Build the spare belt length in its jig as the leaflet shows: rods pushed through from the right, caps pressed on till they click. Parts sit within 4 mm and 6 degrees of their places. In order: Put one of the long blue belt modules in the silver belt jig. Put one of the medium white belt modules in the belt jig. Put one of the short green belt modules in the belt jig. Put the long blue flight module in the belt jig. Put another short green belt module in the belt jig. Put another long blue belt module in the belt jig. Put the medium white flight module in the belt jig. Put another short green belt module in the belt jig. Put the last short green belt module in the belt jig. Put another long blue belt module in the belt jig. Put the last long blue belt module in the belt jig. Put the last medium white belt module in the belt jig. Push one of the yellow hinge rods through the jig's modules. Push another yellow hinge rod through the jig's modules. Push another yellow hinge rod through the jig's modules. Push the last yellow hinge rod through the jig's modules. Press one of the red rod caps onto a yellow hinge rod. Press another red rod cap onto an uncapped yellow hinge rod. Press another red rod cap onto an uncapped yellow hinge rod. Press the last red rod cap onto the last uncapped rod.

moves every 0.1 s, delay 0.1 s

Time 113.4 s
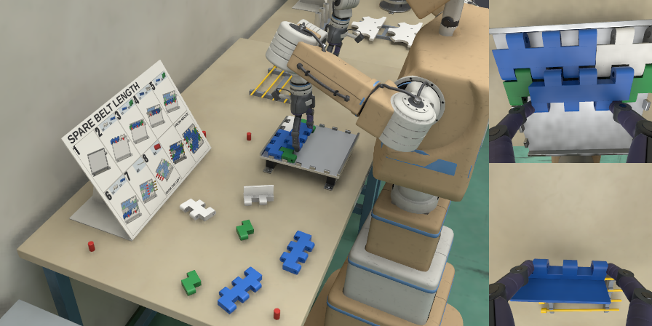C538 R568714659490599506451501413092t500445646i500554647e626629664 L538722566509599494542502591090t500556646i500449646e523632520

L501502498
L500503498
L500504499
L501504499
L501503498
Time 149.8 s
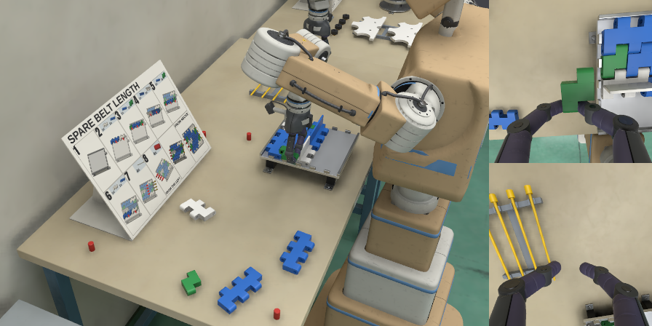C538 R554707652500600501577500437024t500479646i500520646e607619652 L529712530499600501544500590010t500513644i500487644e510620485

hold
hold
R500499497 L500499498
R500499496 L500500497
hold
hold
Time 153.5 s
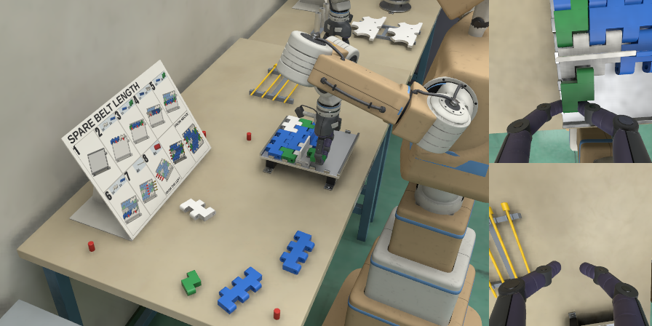C538 R570707651500600501577500436024t500479646i500520646e622619651 L549721541499600501544500590010t500513644i500487644e528627497

hold
L501501498
L501501498
L501501498
L501501499
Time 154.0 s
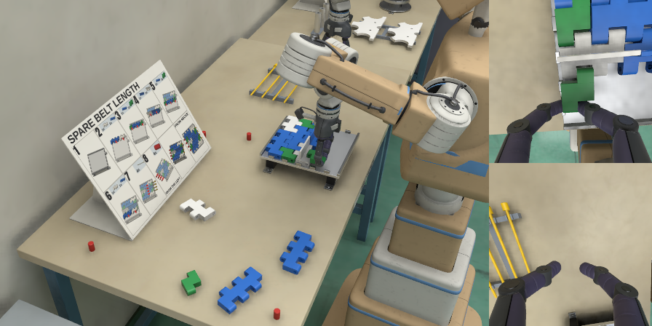C538 R570707651500600501577500436024t500479646i500520646e622619651 L549722540499600501544500590010t500513644i500487644e527627497

L501501499
L500502499
L500502500
hold
L501500499
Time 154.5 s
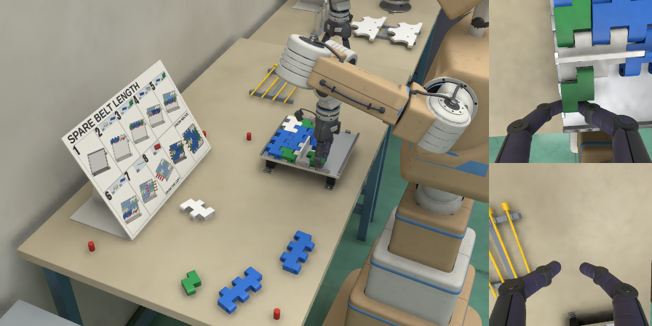C538 R570707651500600501577500437024t500479646i500520646e622619651 L549724540499600501544500590010t500513644i500487644e527629498

hold
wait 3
L500500499
L500502499
L501503498
L501502498
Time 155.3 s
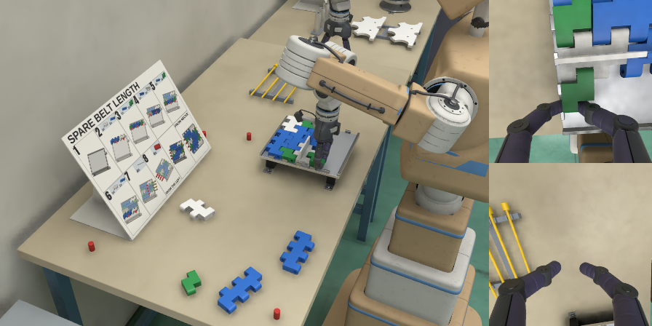C538 R570707651500600501577500436024t500479646i500520646e622619651 L549725540499600501544500590010t500513644i500487644e527629498

L500502499
L500502499
L500501499
L500500499
L500500498
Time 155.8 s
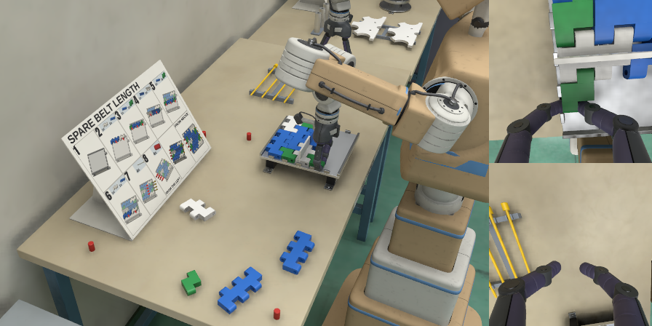C538 R570707651500600501577500437024t500479646i500520646e622619651 L549726540499600501544500590010t500513644i500487644e527630498

L501500498
hold
hold
Lt500488495i500518492
Lt500501500i500501500
Lt500502500i500498500
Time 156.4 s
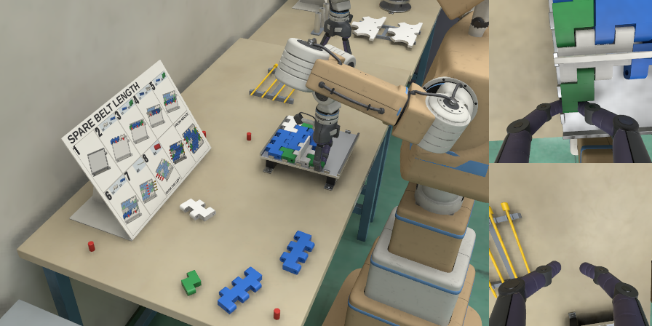C538 R570707651500600501577500436024t500479646i500520646e622619651 L549726540499600501544500590010t500514644i500486645e527631498

Lt500503500i500497500
Lt500502500
hold
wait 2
L501498499t500502500
L501497498
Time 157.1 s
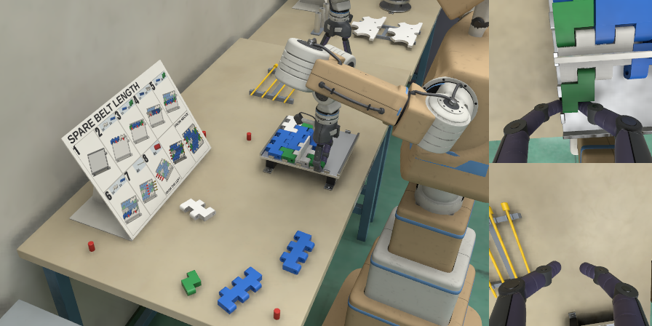C538 R570707651500600501577500437024t500479646i500520646e622619651 L549726540499600501544500590016t500517644i500484645e527631498

L500496498t500501500
L500495498t500499500
L500494499t500499500
L500493499
L501492499
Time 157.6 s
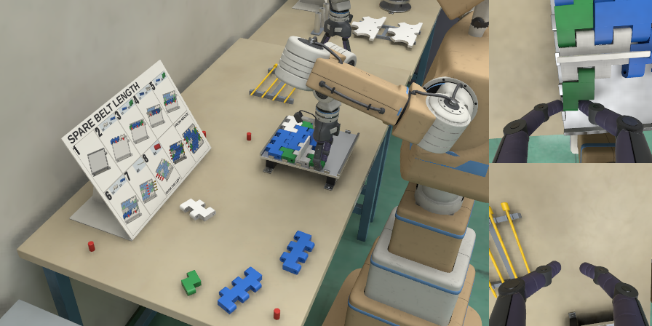C538 R570707651500600501577500437024t500479646i500520646e622619651 L548724540499600501544500590018t500518644i500483645e527629498

L502490499
L502487499
L501486500
L501490499
hold
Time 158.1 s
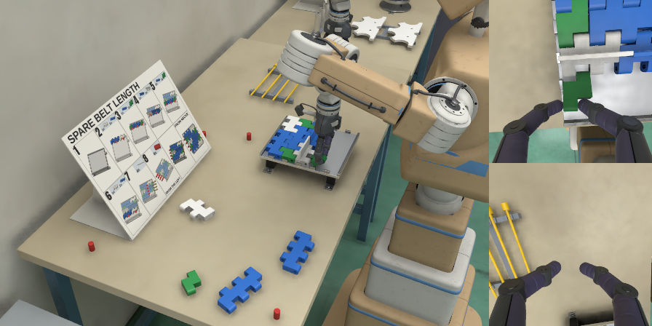C538 R570707651500600501577500436024t500479646i500520646e622619651 L549719540499600501544500590018t500518644i500483645e528626497

hold
hold
L501500499
L501501499
L501502499
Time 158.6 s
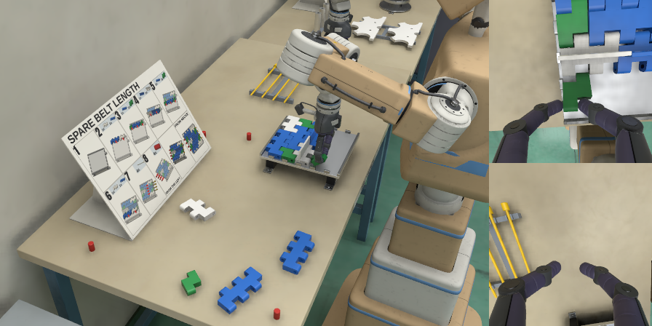C538 R570707651500600501577500436024t500479646i500520646e622619651 L549719540499600501544500590018t500518644i500483645e528625496

L500503498
L500504498
L501504498
L502504498
L501504498
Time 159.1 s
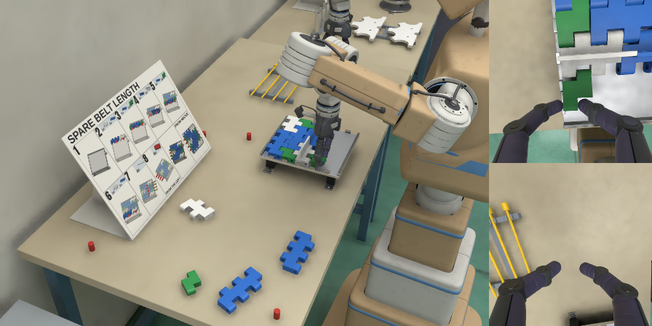C538 R570707651500600501577500437024t500479646i500520646e622619651 L549721540499600501544500590018t500518644i500483645e527627497

L501504499
L501504499
L501504499
L500504499
L500503499
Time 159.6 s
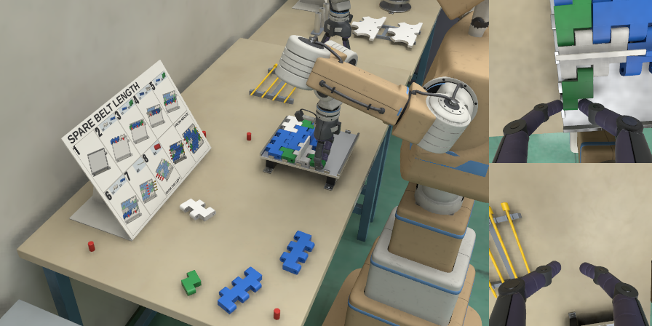C538 R570707651500600501577500436024t500479646i500520646e622619651 L549724540499600501544500590018t500518644i500483645e527629498

L501503499
L501503499
L500502499
L500501498
hold
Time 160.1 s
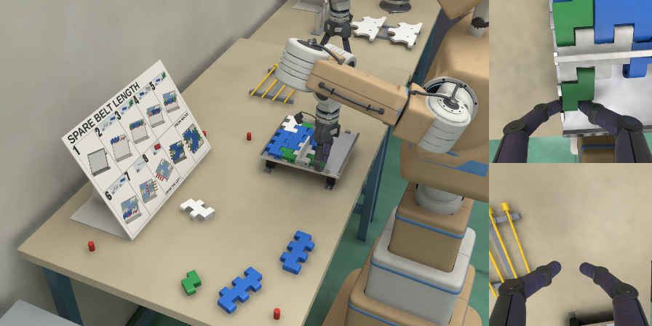C538 R570707651500600501577500436024t500479646i500520646e622619651 L549726540499600501544500590018t500518644i500483645e527631498

L501500498
hold
hold
L500499499
hold
L500499499
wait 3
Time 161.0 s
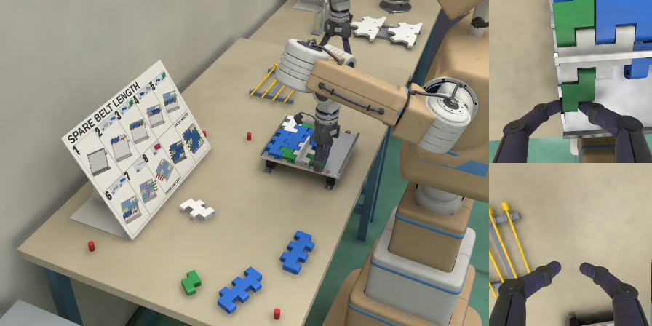C538 R570707651500600501577500436024t500479646i500520646e622619651 L549726540499600501544500590018t500518644i500483645e527631498

Lt500508501i500493501
Lt500511502i500492501
Lt500512502i500492501
Lt500510502i500495501
Lt500508502
hold
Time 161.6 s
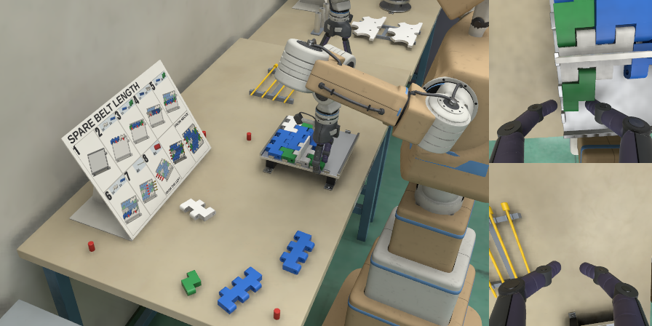C538 R570707651500600501577500437024t500479646i500520646e622619651 L549726540499600501544500590037t500528645i500474646e527631498

Lt500505501
Li500499500
Lt500504501
Lt500503501
Lt500502501
L501500499
L502498499t500501501e502497503
L502497499e502496502
L502496499t500499500
L501494498t500497499
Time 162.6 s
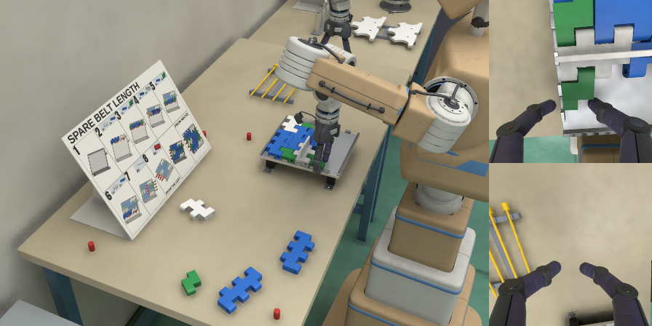C538 R570707651500600501577500437024t500479646i500520646e622619651 L549725540499600501544500590042t500531647i500473646e527630498

L501491498t500497499
L500490499
L500488499
L500486499t500499500
L501485499
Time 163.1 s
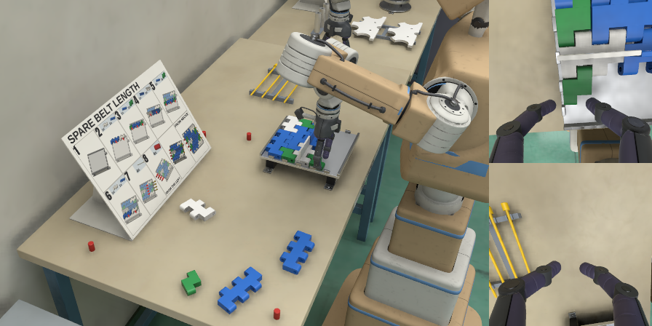C538 R570707651500600501577500436024t500479646i500520646e622619651 L549721540499600501544500590039t500528646i500473646e527627497

L502487498
hold
hold
L500499499
hold
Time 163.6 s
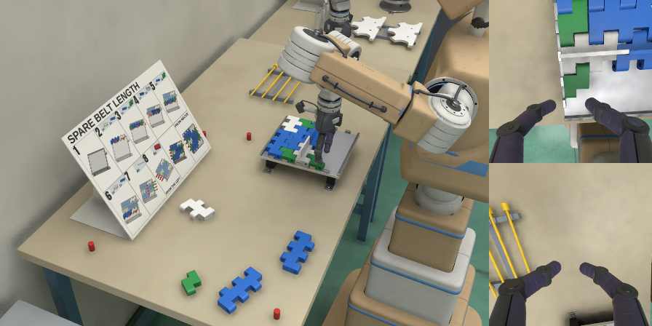C538 R570707651500600501577500436024t500479646i500520646e622619651 L549717540499600501544500590038t500528646i500473646e528624496

L498498496500497500500t500497499i500504499
L494496490500493500500t500488497i500516496
L489494482500488500500t500496499i500505499
L485494476500484500500t500488497i500517495
L483494473500481500500t500504502i500494503
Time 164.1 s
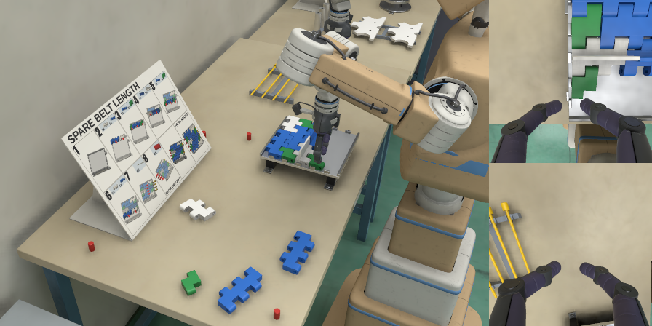C538 R570707651500600501577500437024t500479646i500520646e622619651 L546716537499600500535500594021t500520644i500483644e527623491

L482495473500480500500i500493503
L480495472500480500500
L479496473500480500500e497499469
L479496474500480500500i500498500
L479496474500480500500
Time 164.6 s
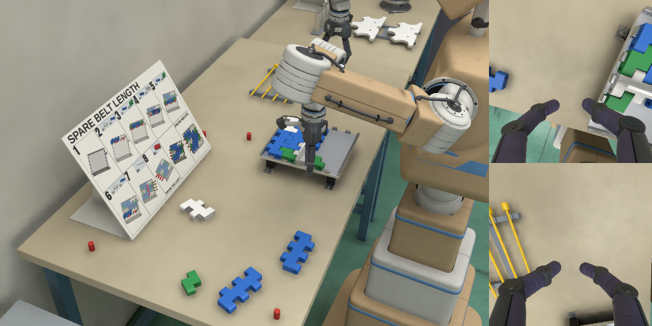C538 R570707651500600501577500437024t500479646i500520646e622619651 L536714523499600501501499600029t500523646i500477647e524623474

L480498474499480500500
L480498475499480501500
L480499477499480501500e503500479
L478499479500481500500e505496482
L477499479500480500500e505498483
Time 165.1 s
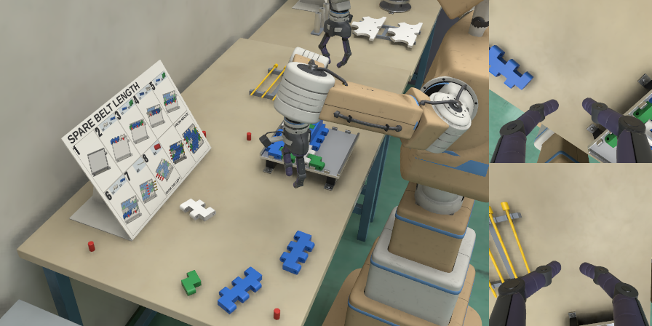C538 R570707651500600501577500436024t500479646i500520646e622619651 L525713510499600500466500594031t500524646i500476647e524624460

L477499478500480500500
L477500477500480501500
L477500478500481501500
L478500478499480501500
L478500478499480500500
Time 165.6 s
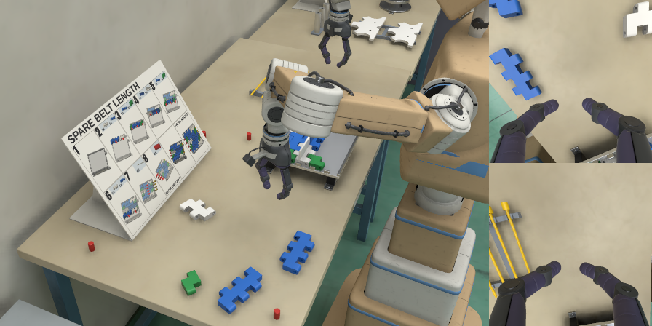C538 R570707651500600501577500436024t500479646i500520646e622619651 L512714499499600500435499576031t500524646i500476647e527626449

L478501479500480500500
L478501479500480500500
L479501480499480501500
L479500480499481501500
L478499479500480501500
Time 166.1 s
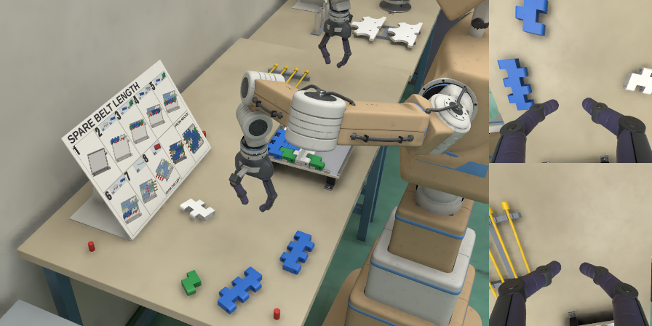C538 R570707651500600501577500436024t500479646i500520646e622619651 L500715488500600499412500548031t500524646i500476647e528629444

L478498478500480501500e500500499
L479499479500480501500
L479499480499480501500
L479500480499480500500
L477501480500480500500
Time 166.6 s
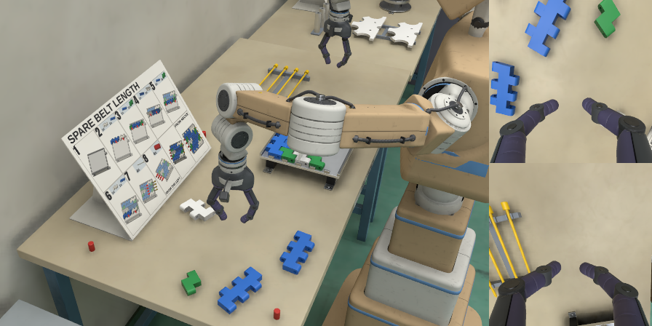C538 R570707651500600501577500437024t500479646i500520646e622619651 L488715476500600499401500514031t500524646i500476647e528630443

L477503479500480501500
L476507479499481501500
L476511478499481501500
L475514476500480501500
L477516477500480501500
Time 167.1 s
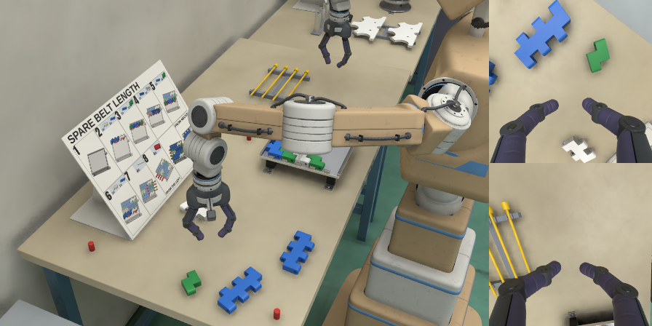C538 R570707651500600501577500437024t500479646i500520646e622619651 L475719465501600499402501479031t500524646i500476647e525634448

L480517479499481501500
L485518484499486501500
L492519491
L498517496
L501511499
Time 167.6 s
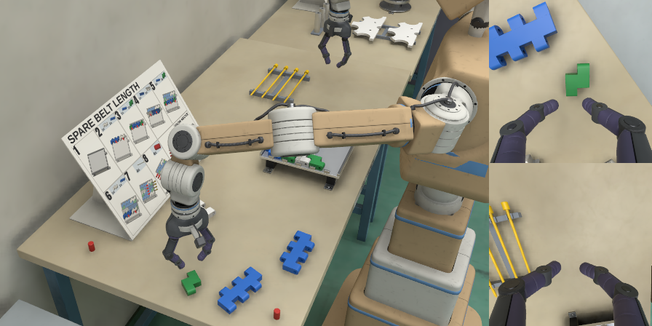C538 R570707651500600501577500437024t500479646i500520646e623619651 L466729456501600499412501453031t500524646i500476647e520645459

L502505500
L502501500
hold
hold
L503498501
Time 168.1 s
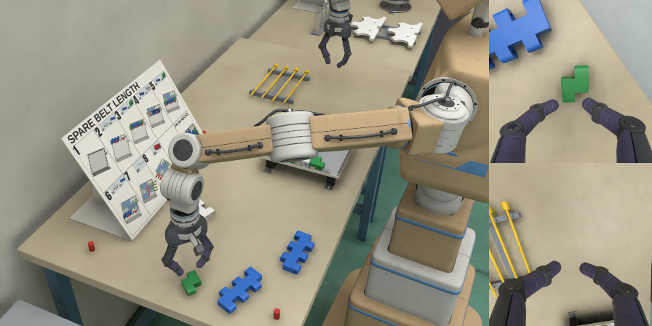C538 R570707651500600501577500436024t500479646i500520646e623619651 L465732455501600499411500454031t500524646i500476647e520648460

hold
hold
L505497502
hold
L505497501
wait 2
